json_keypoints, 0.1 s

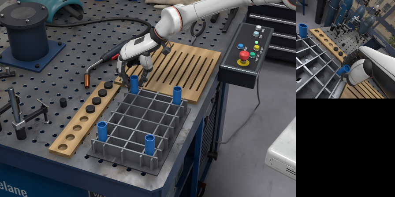R 700 222 98, 0 1 -100, 86 51 1, 19, tips 21 46 176, 34 89 178, 9 84 177, -15 61 79, -31 60 72. Base. Camera -189 1246 1129, 49 -60 -63, -78 -63 0
{"arm": {"points": [699.6, 220.7, 218.0, 682.9, 211.9, 97.9, 716.6, 231.7, 98.1], "thumb": [21.4, 46.1, 176.3], "index": [34.0, 89.0, 178.3], "middle": [8.6, 84.2, 177.2], "ring": [-14.7, 61.1, 79.4], "little": [-31.4, 59.8, 72.2]}, "base": [0.0, 0.0, 0.000]}

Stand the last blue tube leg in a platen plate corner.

{"arm": {"points": [699.5, 221.4, 213.9, 689.2, 216.2, 93.8, 710.4, 228.7, 93.9], "thumb": [24.1, 66.1, 170.1], "index": [31.4, 74.9, 174.1], "middle": [8.8, 76.2, 173.9], "ring": [-15.1, 61.6, 79.0], "little": [-30.7, 59.7, 72.2]}, "base": [-0.2, -0.1, 0.000]}
